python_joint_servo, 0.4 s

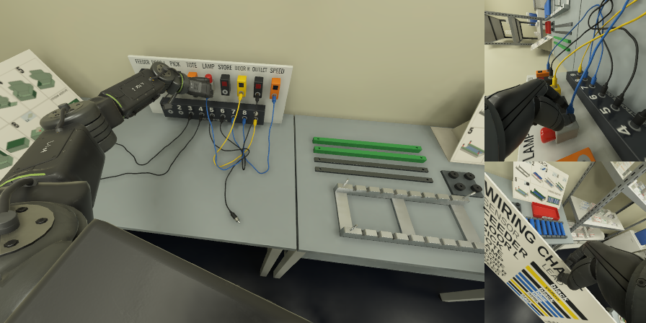R joints 43 112 -43 65 108 -72 -7, 287 -727 1273, -16 11 -98, 83 -52 -19, 0, tips 12 33 104, 17 43 105, 4 43 104, -11 41 102, -23 41 91. L joints 59 50 -64 49 -55 41 54, 679 404 1029, 69 16 -70, -22 98 0, 1, tips 14 -29 104, 14 -48 106, 6 -38 53, -9 -35 47, -18 -35 43. Torso joints 872. Base. Head 23 54. Camera 118 26 1533, 53 23 -81, 39 -92 0
right.servo_j([0.745, 1.957, -0.755, 1.142, 1.877, -1.260, -0.121])
right.gripper.move(0.000)
right.move_thumb(0.012, 0.033, 0.104)
right.move_index(0.017, 0.043, 0.105)
right.move_middle(0.004, 0.043, 0.104)
right.move_ring(-0.011, 0.041, 0.102)
right.move_little(-0.023, 0.041, 0.091)
left.servo_j([1.022, 0.870, -1.114, 0.854, -0.959, 0.711, 0.950])
left.gripper.move(0.001)
left.move_thumb(0.014, -0.029, 0.104)
left.move_index(0.014, -0.048, 0.106)
left.move_middle(0.006, -0.038, 0.053)
left.move_ring(-0.009, -0.035, 0.047)
left.move_little(-0.018, -0.035, 0.043)
torso.move(0.872)
base.move(0.000, 0.000, 0.000)
head.move(0.400, 0.951)

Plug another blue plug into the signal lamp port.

right.servo_j([0.739, 1.958, -0.746, 1.149, 1.873, -1.262, -0.112])
right.move_thumb(0.013, 0.063, 0.088)
right.move_index(0.016, 0.021, 0.092)
right.move_middle(0.004, 0.037, 0.101)
right.move_ring(-0.010, 0.038, 0.101)
right.move_little(-0.023, 0.040, 0.091)
left.servo_j([1.048, 0.804, -1.093, 0.714, -0.944, 0.766, 0.879])
left.gripper.move(0.000)
left.move_thumb(0.017, -0.061, 0.087)
left.move_index(0.020, -0.016, 0.087)
left.move_ring(-0.009, -0.036, 0.047)
left.move_little(-0.018, -0.036, 0.043)
